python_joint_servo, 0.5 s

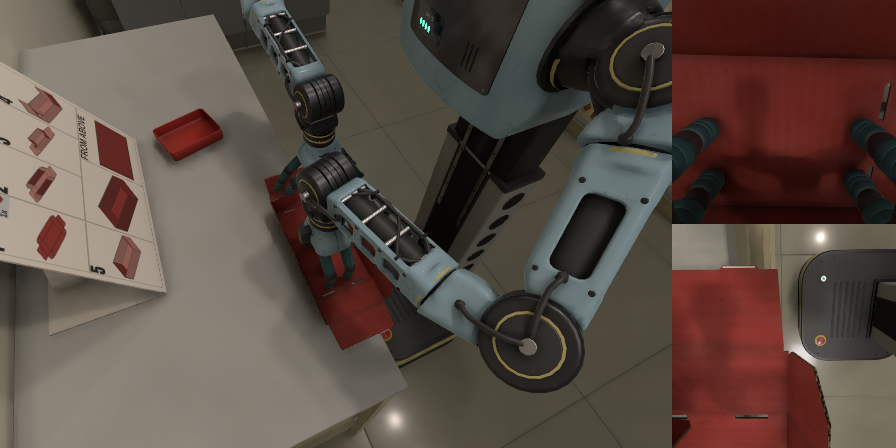R joints 67 38 -108 126 55 -77 -84, 280 -92 13, 1 0 -100, -100 1 -1, 112, tips 19 -88 118, 19 88 118, -19 88 118, -19 -86 119. L joints 44 35 -78 114 50 -90 -14, 341 82 15, 0 0 -100, -1 100 0, 80, tips 19 48 131, 19 -48 131, -19 -48 131, -19 48 131. Torso joints 792. Base. Camera 483 385 633, -26 -49 -83, -90 43 3
right.servo_j([1.162, 0.668, -1.884, 2.198, 0.956, -1.335, -1.473])
right.gripper.move(0.112)
right.move_thumb(0.019, -0.088, 0.118)
right.move_index(0.019, 0.088, 0.118)
right.move_middle(-0.019, 0.088, 0.118)
right.move_ring(-0.019, -0.086, 0.119)
left.servo_j([0.768, 0.610, -1.362, 1.996, 0.870, -1.578, -0.252])
left.gripper.move(0.080)
left.move_thumb(0.019, 0.048, 0.131)
left.move_index(0.019, -0.048, 0.131)
left.move_middle(-0.019, -0.048, 0.131)
left.move_ring(-0.019, 0.048, 0.131)
torso.move(0.792)
base.move(0.000, 0.000, 0.000)

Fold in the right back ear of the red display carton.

right.servo_j([1.163, 0.528, -1.828, 2.062, 1.027, -1.355, -1.493])
right.move_index(0.019, 0.088, 0.117)
right.move_ring(-0.019, -0.087, 0.118)
left.servo_j([0.760, 0.608, -1.370, 1.983, 0.861, -1.564, -0.255])
left.gripper.move(0.081)
left.move_thumb(0.019, 0.047, 0.132)
left.move_index(0.019, -0.049, 0.132)
left.move_ring(-0.019, 0.045, 0.132)
